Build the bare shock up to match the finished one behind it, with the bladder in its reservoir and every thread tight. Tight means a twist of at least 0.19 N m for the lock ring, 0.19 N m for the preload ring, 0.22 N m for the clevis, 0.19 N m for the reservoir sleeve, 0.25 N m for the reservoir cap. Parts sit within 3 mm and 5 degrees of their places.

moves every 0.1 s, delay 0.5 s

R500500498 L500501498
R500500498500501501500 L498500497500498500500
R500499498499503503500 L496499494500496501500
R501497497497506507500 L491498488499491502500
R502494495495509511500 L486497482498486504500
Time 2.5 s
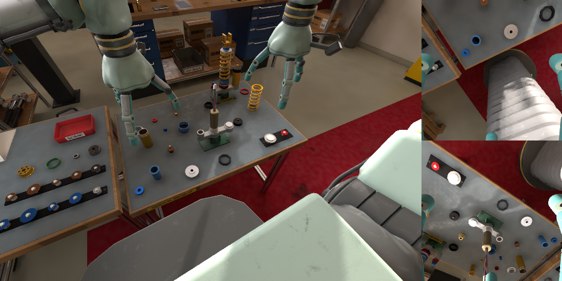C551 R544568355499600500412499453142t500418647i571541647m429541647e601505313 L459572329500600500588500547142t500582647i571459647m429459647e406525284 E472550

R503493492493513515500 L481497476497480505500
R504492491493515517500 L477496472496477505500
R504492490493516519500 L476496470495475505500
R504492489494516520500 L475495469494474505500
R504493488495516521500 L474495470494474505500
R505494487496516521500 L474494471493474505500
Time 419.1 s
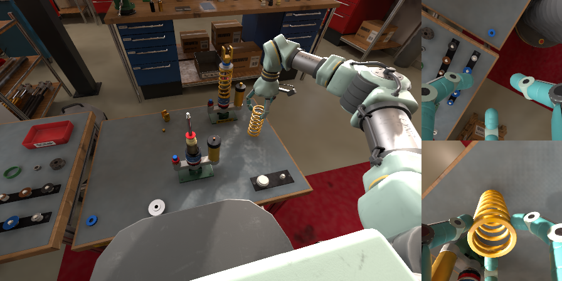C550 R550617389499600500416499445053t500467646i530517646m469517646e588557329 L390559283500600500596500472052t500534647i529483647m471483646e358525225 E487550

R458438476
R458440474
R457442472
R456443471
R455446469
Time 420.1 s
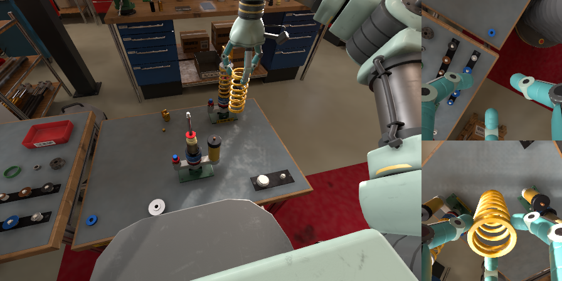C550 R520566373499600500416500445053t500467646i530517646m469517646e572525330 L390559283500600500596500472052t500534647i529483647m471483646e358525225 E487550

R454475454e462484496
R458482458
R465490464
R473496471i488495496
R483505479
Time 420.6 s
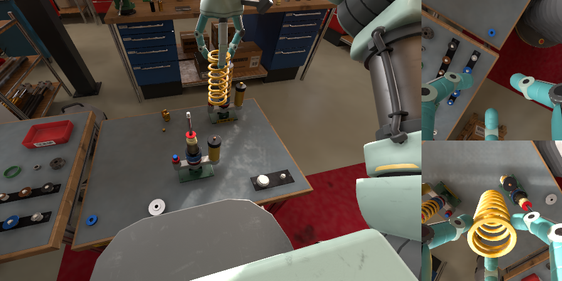C550 R501548358500600500416500445053t500467646i530517646m469517646e559513328 L390559283500600500596500472052t500534647i529483647m471483646e358525225 E487550

R490514486
R496523492
R499531495
R502541498
R504548500
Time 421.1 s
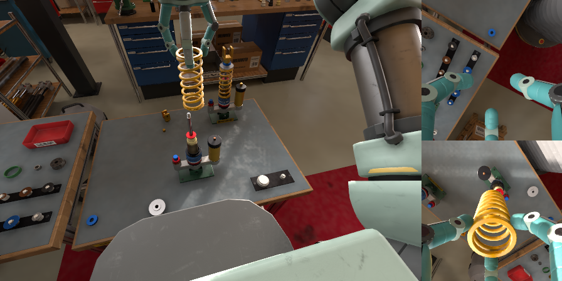C550 R487543345500600500416500445053t500467646i530517646m469517646e550511327 L390559284500600500596500472052t500534647i529483647m471483646e359525225 E487550

R504547500
R503541500
R502527499
hold
hold
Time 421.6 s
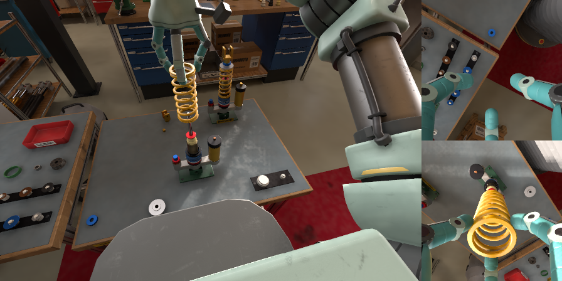C550 R484553341500600500416499445053t500467646i530517646m469517646e550521332 L390559284500600500596500472052t500534647i529483647m471483646e359525225 E487550

Ri487496496
hold
hold
R501508499
R501517498501500500500
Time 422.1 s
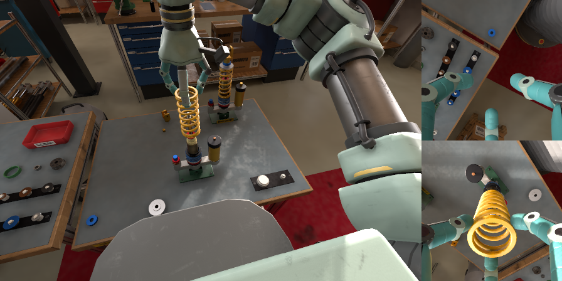C550 R484566342499600500416499445053t500467646i530517646m469517646e551529334 L390559283500600500596500472052t500534647i529483647m471483646e358525225 E487550

R500532499
R500543500
R500545500e498536507
R501541499e500531505
R501530499500500500500e500523503
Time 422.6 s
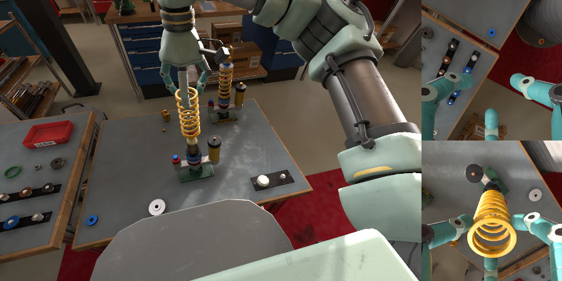C550 R484567342499600500416499445053t500467646i529517646m469517646e552530335 L390559283500600500596500472052t500534647i529483647m471483646e358525225 E487550

R501522499m514494495e498517502
R501513499e498509501
R501506498
hold
hold
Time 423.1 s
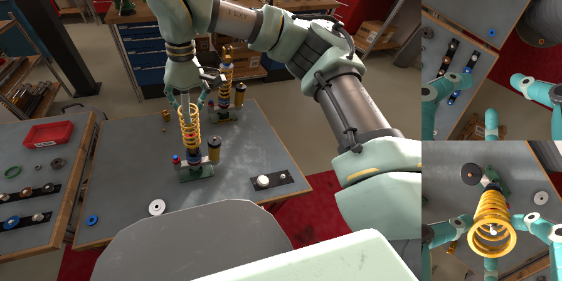C550 R484581342500600500416500445053t500467646i529517646m469517646e552540337 L390559284500600500596500472052t500534647i529483647m471483646e358525225 E487550

hold
R501500499
R501502499
R501503499500500499500
R501505499
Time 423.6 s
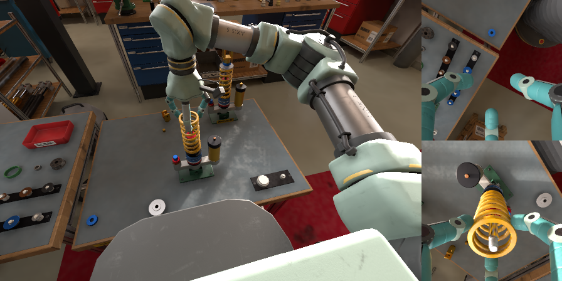C550 R484586342500600500416500445053t500467646i530517646m469517646e552545337 L390559283500600500596500472052t500534647i529483647m471483646e358525225 E487550

R502506499
R502506499
R503507499
R502506499
R502506499
R501500499
Ri489495497m515494496
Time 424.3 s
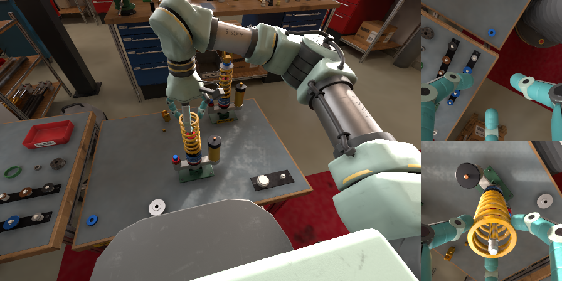C550 R484588342501600500416501445053t500467646i530517646m469517646e552546337 L390559283500600500596500472052t500534647i529483647m471483646e358525225 E487550

hold
hold
hold
hold
hold
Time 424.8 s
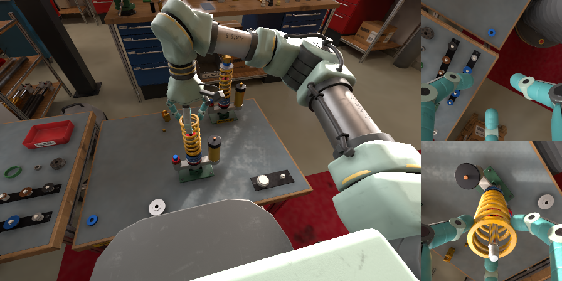C550 R484589342501600500416501445053t500467646i529517646m469518646e552546337 L390559284500600500596500472052t500534647i529483647m471483646e358525225 E487550

R501501499
R500501500
R499502500
R499502499
R499502497
R501501495
R503499495
R504499496
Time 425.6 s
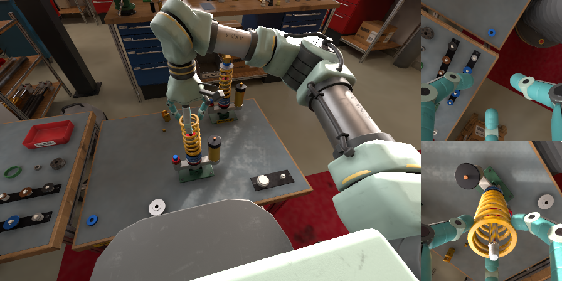C550 R484589342501600500416501445053t500467646i530517646m469518646e552546337 L390559284500600500596500472052t500534647i529483647m471483646e358525225 E487550

R505499498i487496496m514492495
R504499500
R503499502
R502499503
R500500503
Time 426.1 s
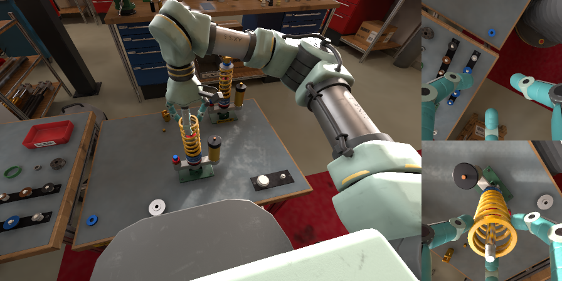C550 R484589341501600500416501445053t500467646i530517646m469518646e552547337 L390559283500600500596500472052t500534647i529483647m471483646e358525225 E487550

R499500501
R498500499
R500499497
hold
R502499497
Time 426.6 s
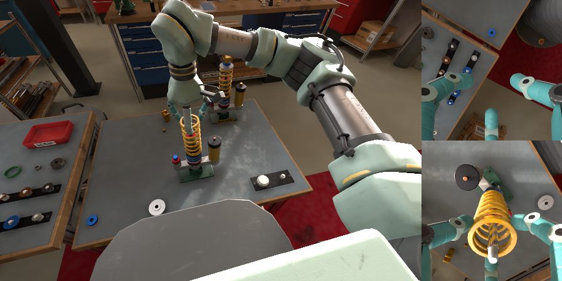C550 R484589342501600500416501445053t500467646i530517646m469518646e552546337 L390559283500600500596500472052t500534647i529483647m471483646e358525225 E487550

hold
hold
hold
hold
R502502499
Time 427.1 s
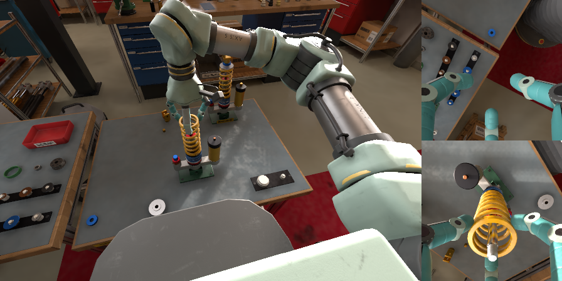C550 R484589342501600500416501445053t500467646i530517646m469518646e552546337 L390559283500600500596500472052t500534647i529483647m471483646e358525225 E487550

R502503499
R502505499
R501505499
hold
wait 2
R501502499t500504499i494497499m508497498 L505507502500499500500t500508500i507496500m493496500
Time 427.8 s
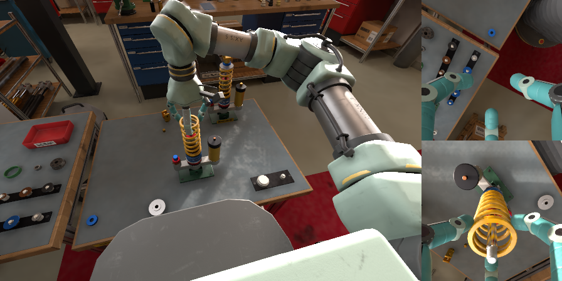C550 R484590341501600500416501445053t500467646i530517646m469518646e552547337 L390559283500600500596500472052t500534647i529483647m471483646e358525225 E487550

R501500500t500501500i500500501m501500500 L510515505500498500500t500512500i511494500m489494500
R501493500t500498500i501501500m499501500 L520528510500495500500
R501483500t500497500i502502500m498501500 L529539514500493500500
R501469499t500496500i503502500m497502500 L538548516500491500500
R502458498t500492500i507504500m493504500 L543554517500491500500
R505456496t500492500m495503500 L545556517501491500500
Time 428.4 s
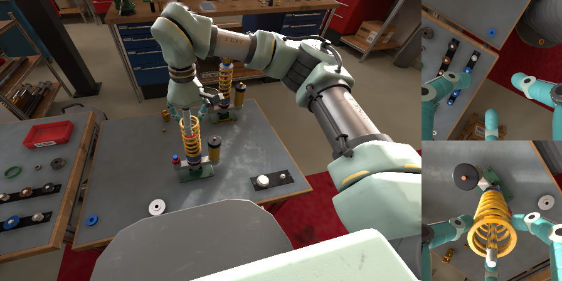C550 R484591342501600500416501445054t500466646i530517646m468518646e552547338 L391561284500600500596500472064t500541647i534480647m466480646e358526226 E487550

R512460495 L545558517501491500500
R526466492 L546559515501491499500
R541471490 L547561514501492499500
R554474489499500501500 L547562513501492499500e514520553
R563477489i501500500 L546563512500493499500
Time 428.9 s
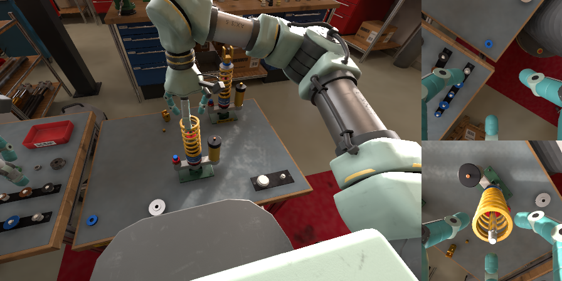C550 R484580342501600500416501445069t500458646i536521646m462521646e552539336 L403578290499600499598500482076t500546647i540477647m460477646e359529237 E487550

R568480489 L544562511500493499500
R571483488 L543562510500494500500
R572486488 L544562508501494500500
R572488489 L545562507501495500500
R572489488e563497470 L546562506501495499500
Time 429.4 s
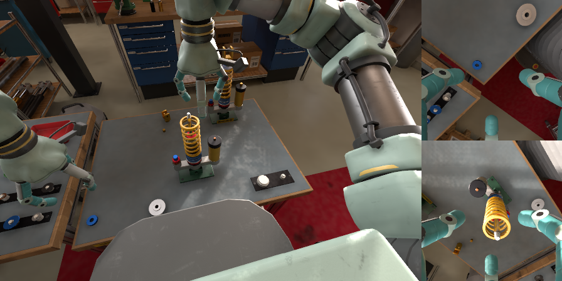C550 R496568339500600500416500445073t500456646i538522646m462522646e560532335 L419599296500600500600500493076t500546647i540477647m460477646e362534253 E487550

R572490487 L546561506501496499500
R572492486 L543559505501496499500
R571494486500500500500 L539556504501497500500
R570495486 L530547501
R569496486 L521536500
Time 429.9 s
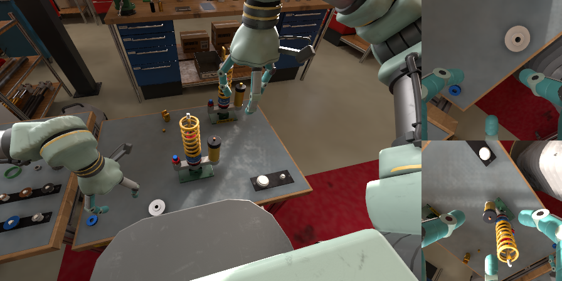C550 R525562335500600500416500445073t500456646i539522646m462522646e590529325 L437625300500600499600500501076t500546647i540477647m460477646e373550277 E487550

R567497488 L511522500
R563499489
R550502491
R536504493
R520505496 L499501499
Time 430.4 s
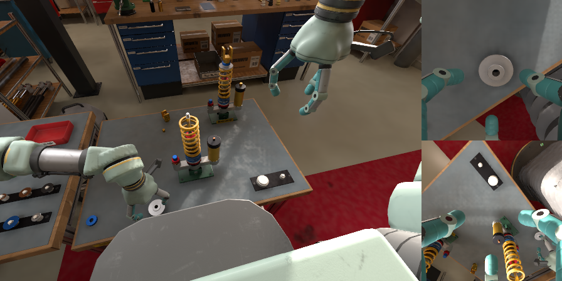C550 R553559330499600500416499445073t500456646i539522646m462522646e613529308 L451645302500600500600500505076t500546647i540477647m460477646e385567289 E487550

hold
L499501499500499500500
hold
R499500498
hold
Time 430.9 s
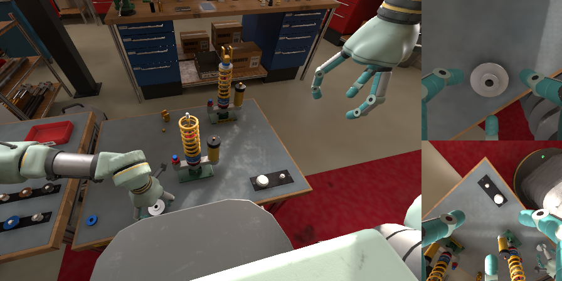C550 R571559327499600500416499445073t500456646i539522646m462522646e625532294 L452648302500600500600500505076t500546647i540477647m460477646e386569290 E487550

hold
hold
R498500498 L499501499
R497500498 L498501499
hold
hold
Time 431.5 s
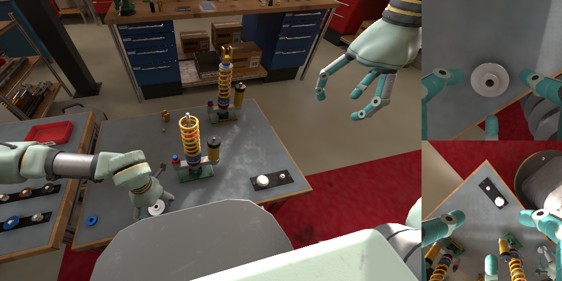C550 R573559327500600500416499445073t500456646i539522646m462522646e626532293 L452648302500600500600500506076t500546647i540477647m460477646e386569290 E487550

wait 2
L499506499
L499511498500500499500
L499517499
L500520500
L500519500
L500515500
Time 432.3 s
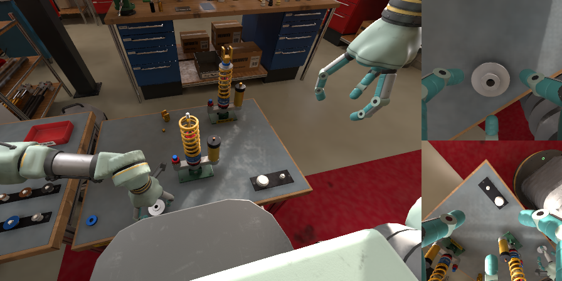C550 R572559327500600500416499445073t500456646i539522646m462522646e626532294 L452648302500600500600500506076t500546647i540477647m460477646e386569290 E487550

L499510499
hold
hold
hold
hold
